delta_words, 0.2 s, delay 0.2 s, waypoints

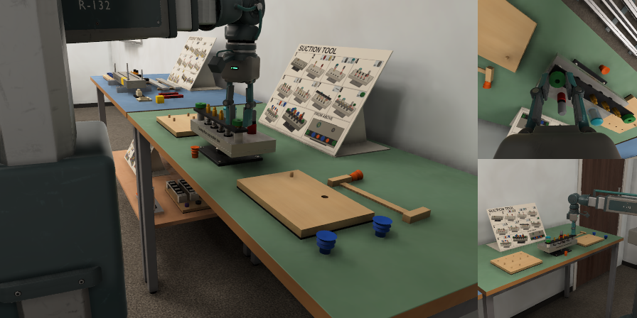R 4 186 837, -1 100 -1, -88 0 47, 28. Base. Camera 1109, 1 32 95, 100 -2 0

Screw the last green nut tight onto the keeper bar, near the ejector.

R down 2 near 2 ccw 13 open 8 B500500500
